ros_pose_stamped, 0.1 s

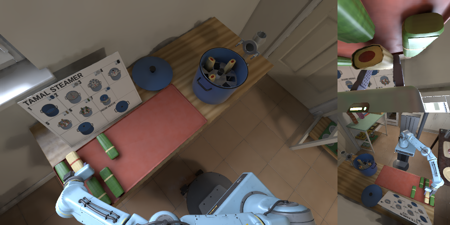R 694 495 868, 61 0 -79, 0 100 0, 45. Base. Camera 457 237 1655, 23 -30 -93, -65 -76 8
pose: {position: {x: 0.6937, y: 0.4952, z: 0.8683}, orientation: {x: 0.001, y: 0.946, z: 0.001, w: 0.323}}
gripper: {position: 0.0445}
base: {forward: 0.0000, left: 0.0000, turn_left: 0.000}

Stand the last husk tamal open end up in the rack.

pose: {position: {x: 0.6867, y: 0.4777, z: 0.8887}, orientation: {x: 0.001, y: 0.946, z: 0.000, w: 0.323}}
gripper: {position: 0.0350}
base: {forward: -0.0002, left: 0.0000, turn_left: 0.000}
